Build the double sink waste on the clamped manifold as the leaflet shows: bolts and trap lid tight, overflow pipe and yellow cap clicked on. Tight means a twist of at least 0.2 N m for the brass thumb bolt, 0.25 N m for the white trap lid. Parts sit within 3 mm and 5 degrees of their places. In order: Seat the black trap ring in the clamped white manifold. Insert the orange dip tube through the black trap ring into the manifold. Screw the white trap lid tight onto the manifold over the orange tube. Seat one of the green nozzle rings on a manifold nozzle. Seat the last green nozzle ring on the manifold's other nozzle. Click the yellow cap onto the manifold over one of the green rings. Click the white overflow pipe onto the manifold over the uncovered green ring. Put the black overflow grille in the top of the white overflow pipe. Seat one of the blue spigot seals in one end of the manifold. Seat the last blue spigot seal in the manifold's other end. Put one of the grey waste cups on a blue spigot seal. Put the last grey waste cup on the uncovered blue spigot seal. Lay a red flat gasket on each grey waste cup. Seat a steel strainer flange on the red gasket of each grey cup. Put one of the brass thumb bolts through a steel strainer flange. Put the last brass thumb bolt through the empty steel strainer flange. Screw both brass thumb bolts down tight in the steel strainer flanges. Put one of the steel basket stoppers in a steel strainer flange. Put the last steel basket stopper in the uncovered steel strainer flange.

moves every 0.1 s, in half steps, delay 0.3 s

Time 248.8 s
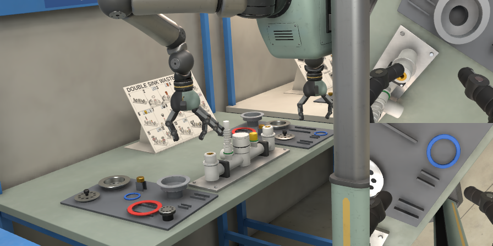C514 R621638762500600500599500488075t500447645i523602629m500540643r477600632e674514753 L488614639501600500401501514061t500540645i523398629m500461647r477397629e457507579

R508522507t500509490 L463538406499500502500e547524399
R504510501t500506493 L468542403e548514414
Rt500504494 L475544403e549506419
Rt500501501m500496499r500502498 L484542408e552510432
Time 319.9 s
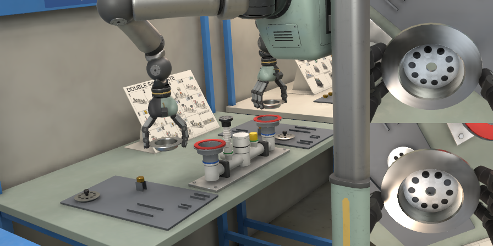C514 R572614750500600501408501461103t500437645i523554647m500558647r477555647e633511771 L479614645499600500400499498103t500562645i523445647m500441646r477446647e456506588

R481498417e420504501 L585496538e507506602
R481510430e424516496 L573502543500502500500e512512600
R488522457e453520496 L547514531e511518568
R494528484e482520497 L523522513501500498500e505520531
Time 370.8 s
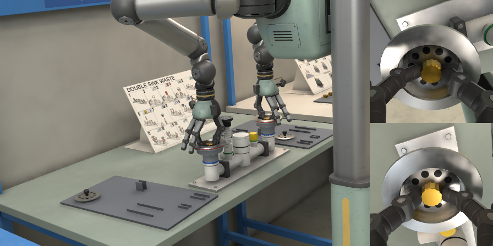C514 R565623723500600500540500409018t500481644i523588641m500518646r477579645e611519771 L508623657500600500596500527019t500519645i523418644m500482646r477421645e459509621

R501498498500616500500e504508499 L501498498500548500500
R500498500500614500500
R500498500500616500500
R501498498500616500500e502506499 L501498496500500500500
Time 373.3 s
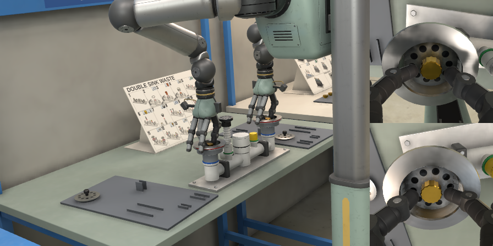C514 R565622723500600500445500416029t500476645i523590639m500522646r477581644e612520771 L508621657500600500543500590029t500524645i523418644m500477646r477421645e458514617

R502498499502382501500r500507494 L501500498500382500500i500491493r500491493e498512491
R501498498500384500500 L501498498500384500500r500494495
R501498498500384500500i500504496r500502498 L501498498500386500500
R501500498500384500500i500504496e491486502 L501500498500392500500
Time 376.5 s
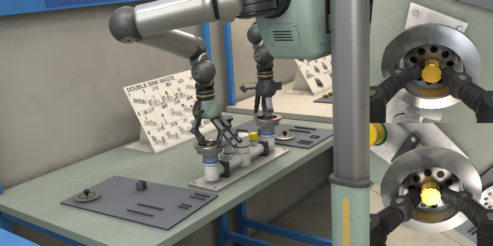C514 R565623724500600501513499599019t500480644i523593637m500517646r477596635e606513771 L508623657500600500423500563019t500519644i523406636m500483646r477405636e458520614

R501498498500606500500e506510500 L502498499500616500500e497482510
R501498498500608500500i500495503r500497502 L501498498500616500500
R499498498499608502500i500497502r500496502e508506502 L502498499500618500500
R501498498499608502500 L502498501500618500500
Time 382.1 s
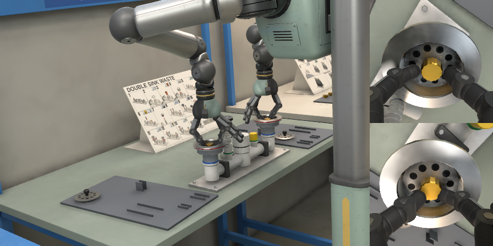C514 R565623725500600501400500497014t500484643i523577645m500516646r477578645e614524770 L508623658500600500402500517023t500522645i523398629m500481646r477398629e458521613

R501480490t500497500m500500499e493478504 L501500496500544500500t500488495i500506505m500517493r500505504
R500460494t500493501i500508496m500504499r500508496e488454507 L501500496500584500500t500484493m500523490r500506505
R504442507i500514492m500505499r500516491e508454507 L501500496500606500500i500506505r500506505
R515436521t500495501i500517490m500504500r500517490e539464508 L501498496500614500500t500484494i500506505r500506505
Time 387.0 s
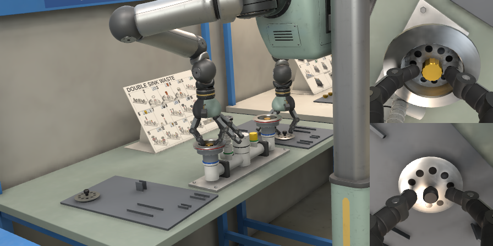C514 R587649763500600500400500492032t500474645i523602629m500524647r477603629e642525767 L508622657500600500402500521024t500523645i523402633m500481647r477398629e458520614

L499500498500506500500t500490496i500499500m500516493r500504503
L499500498500540500500t500485494i500503502m500523489r500506505
L499500498500578500500i500505504r500506505e500484508
L501500498500596500500t500485494i500506505m500523489r500506505
L500500500500604500500i500507505r500507505
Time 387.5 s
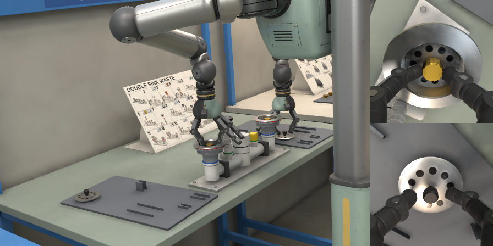C514 R587649763500600500400500492032t500474645i523602629m500524647r477603629e642525767 L508623657500600500404500527019t500521644i523402633m500484646r477400631e458520614

L498498499500608500500r500507504
L501498498502608501500t500485495r500507504e502484509
L501500498502608501500i500504502r500507504
L500502500500606500500i500504502r500506503
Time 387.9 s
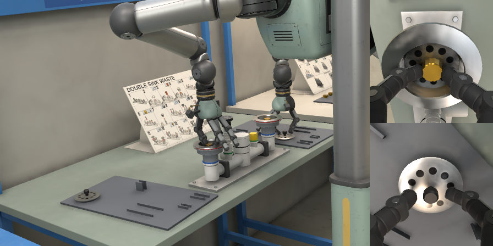C514 R587648763500600500400500492032t500474645i523602629m500524647r477603629e642525767 L508623657500600499446501584018t500520644i523409639m500484646r477408637e458517616

L501502498500598500500i500505503r500505503
L501502498502584501500i500505503r500505503e502486509
L501502498502552501500
Li500502501r500505502
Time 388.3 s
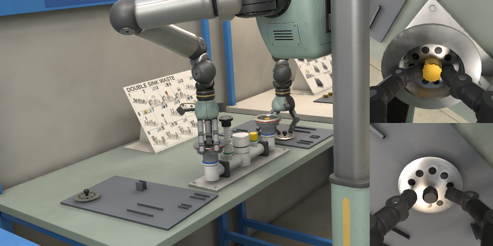C514 R587648763500600500400500492032t500474645i523602629m500524647r477603629e642525767 L508623657500600499523501597018t500519644i523414642m500483646r477416641e458514618

hold
hold
Lt500479491m500534482
Lt500477489i500501500m500537479
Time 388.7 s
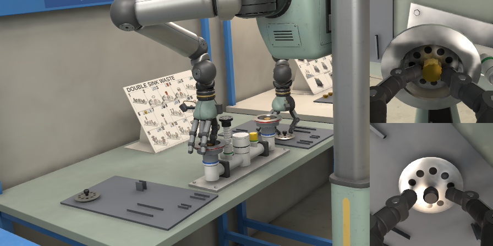C514 R587649763500600500400500492032t500474645i523602629m500524647r477603629e642525767 L508623657499600500552500585018t500519644i523418644m500483646r477421644e458513619

L501502498501510498500m500537478r500500501
L502502499501528498500t500477489i500501500
L502502499500542500500i500502501
L502502499500546500500i500503501
L502502499501536498500
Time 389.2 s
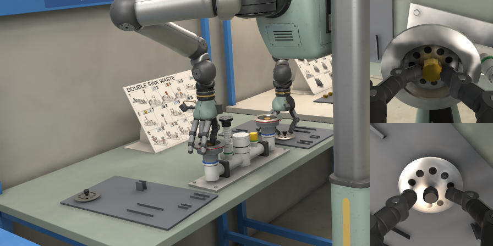C514 R587648763500600500400500492032t500474645i523602629m500524647r477603629e642525767 L508623657500600500557500582018t500519644i523420644m500483646r477422645e458512619

L501502498502518499500
hold
hold
L502504499501520498500
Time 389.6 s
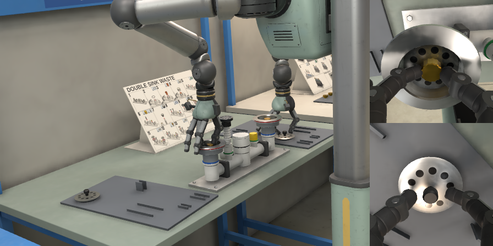C514 R587648763500600500400500492032t500474645i523602629m500524647r477603629e642525767 L508623657500600499577501563018t500519644i523423645m500483646r477422645e459511620

L502504499501540498500
L502504499501548498500
L502504501501544498500
L501502498500528500500
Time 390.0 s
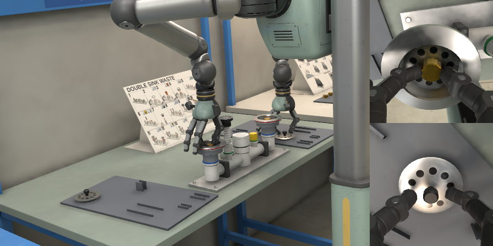C514 R587648763500600500400500492032t500474645i523602629m500524647r477603629e642525767 L508623657499600500584501555018t500519644i523423645m500483646r477422645e459511620

hold
hold
hold
R500500500t500504500m500497500 L499504502
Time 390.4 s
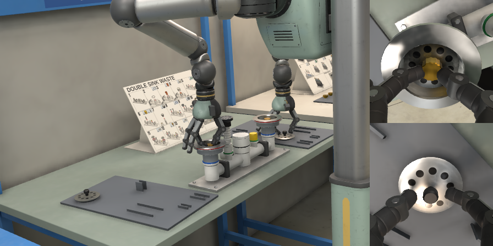C514 R587648763500600500400500492032t500474645i523602629m500524647r477603629e642525767 L508623657500600500595500532011t500514642i523423645m500486645r477422645e459510620

R501504502t500507500m500493500
Rt500510500m500490500
Rt500502499m500497499
Rt500508498i500498502m500490497r500497503
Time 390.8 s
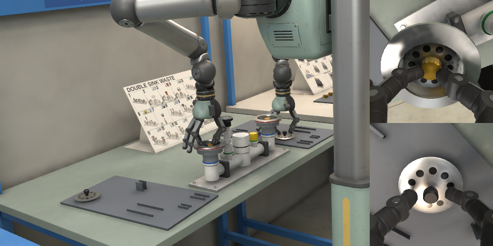C514 R587649763500600500400500492027t500477645i523602629m500521647r477603629e642525767 L508623657500600500595500531012t500514642i523423645m500485646r477422645e459510620

Rt500502500i500501500m500498500r500501500 L499506502
Rm500502501 Lt500482492m500537478
Rt500504499i500499501m500493498r500499500
R499496498t500510496i500495505m500483493r500496503
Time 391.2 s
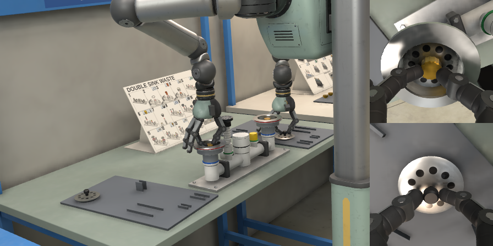C514 R588649763500600500400500492015t500482645i523602630m500515646r477602629e641525767 L508622657500600500595500531013t500515642i523423645m500483646r477422645e459510620

R499492498t500514494i500494505m500477489r500494505
R500486500t500514494i500494505r500494505
R500480500t500515494i500492506m500478490r500495503
R499476498r500496502
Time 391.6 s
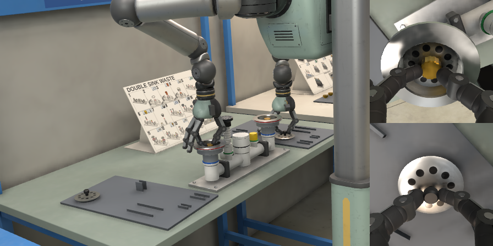C514 R587648763500600500400500492012t500484644i523599633m500514646r477596635e642525767 L508622657500600500595500531014t500515642i523423645m500483646r477422645e459510620

R500474500i500497502r500498502
R502484501t500512495i500499500m500481492r500493504
Rt500508497m500488495
R501498498t500506498i500501499m500490497
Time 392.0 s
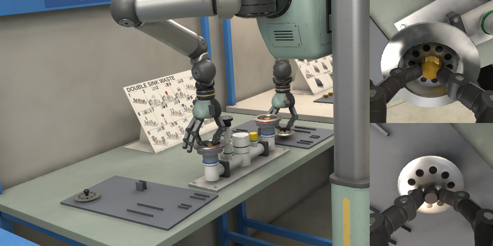C514 R587644763500600500400500492012t500484644i523588640m500514646r477590639e644523767 L508622657500600500595500531014t500515642i523423645m500483646r477422645e459510620

Ri500503498r500495502
R498496499r500496502 Lt500486495m500531484
R498488499m500489496r500496502 Lt500495498m500511496
R499478498 L499506502t500501500m500500501
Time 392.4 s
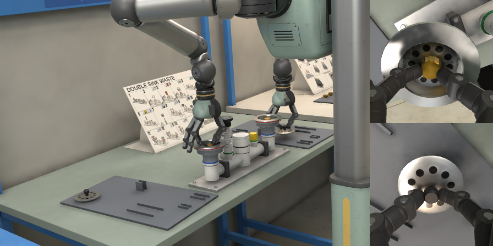C514 R588643763500600500400500492013t500484644i523584643m500515646r477583643e644522767 L508622657500600500595500531014t500515642i523423645m500483646r477422645e459510620

R499468496 Lm500501500
R497460491 L498504501t500501500m500501499
R492450485 L498500501t500501500m500501499
R487442480 L498494501t500503501m500499499e499492504
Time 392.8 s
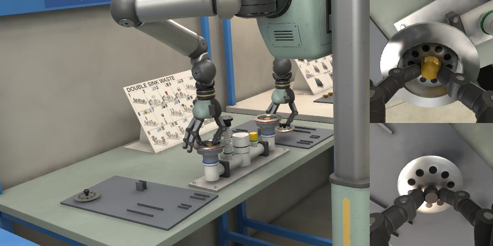C514 R587639763500600500400500492013t500484645i523585643m500515646r477579645e646521767 L508622657500600500595500531018t500516642i523423645m500480647r477422645e459510620

R485438473500498500500e500488500 L499476498t500504500m500498499e500476500
R484440468m500488495r500499500e493480504 L494458492500496500500t500504501
R484442462500496500500t500508497m500487494 L464452487500486500500t500504501i500489494m500497500r500489494
R481446457m500485494 L431460486500474500500t500504502i500483491r500486492
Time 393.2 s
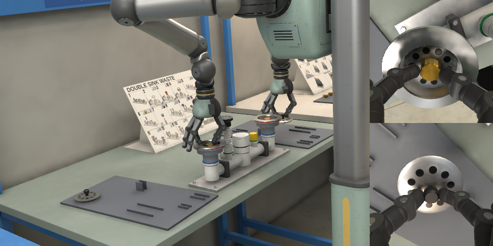C514 R585627759500600500400500492013t500484645i523585643m500515646r477579645e648517766 L508620658500600500595500532022t500519642i523423645m500479646r477422645e459508620

R478454454499496498500m500486494 L409480483500466500500t500504502r500486492
R472456454501496498500t500506498m500490496r500499500 L398494486500462500500i500487491r500487491
R472462452501496498500 L397508488500460500500i500490492r500489492e494514429
R473462450500496500500e453486511 L399514489500460500500t500502501r500491493e497528434
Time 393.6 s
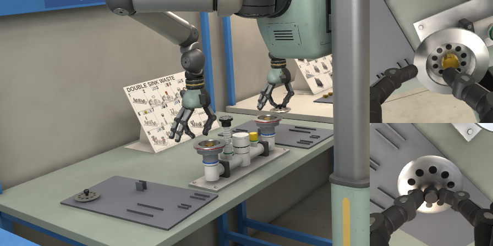C514 R581616751499600500401499489013t500484645i523585642m500514646r477578645e645514768 L495612655500600500588500547029t500523644i523408638m500477646r477410639e456501607

R472464446498496499500r500501500e444472513 L401518487500462500500i500495496e500524450
R471466443498496499500e430462512 L401520487501462502500e501512469
R471476443500494500500e424466509 L403524484499462502500r500499499
R471486443500494500500e425478507 L403524484499462502500r500499499
